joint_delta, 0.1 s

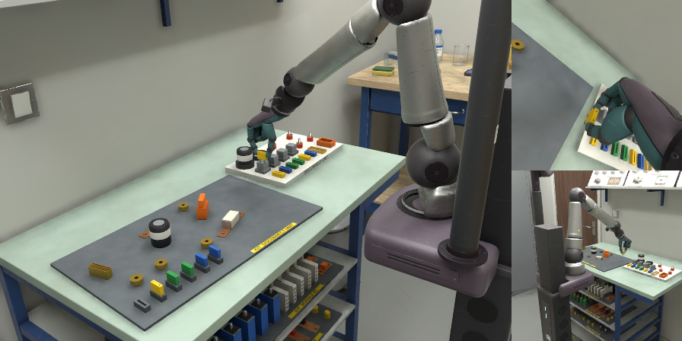R joints -26 14 -33 115 31 18 -29, 526 -2 116, 0 0 -100, 100 -1 0, 14, tips 15 27 124, 15 65 125, 7 45 63, -10 42 56, -22 42 51. Torso joints 658. Base. Camera -256 1037 654, 56 -72 -41, -80 -60 -4

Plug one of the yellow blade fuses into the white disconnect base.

R650509573509635506294486t501514496i502486496m500500500r500499501l500500500 B500500500
